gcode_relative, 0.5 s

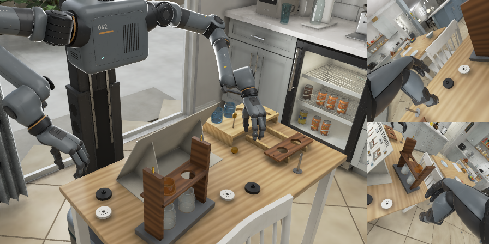R 441 -377 292, 0 0 -100, 78 62 0, 41, tips 17 18 124, 26 75 125, 6 76 125, -15 76 121. L 555 296 199, 17 -8 -98, -90 38 -19, 68, tips 17 -5 123, 27 -89 125, 6 -89 125, -13 -40 66. Base. Camera 1259 -703 937, -64 58 -51, 66 75 3

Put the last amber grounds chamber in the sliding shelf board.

T1 G91 G1 X0.0 Y0.0 Z0.0 A0.0 B0.0 C0.0 S41.8
T2 G91 G1 X-43.5 Y91.5 Z-7.0 A0.4 B0.7 C-0.9 S68.0
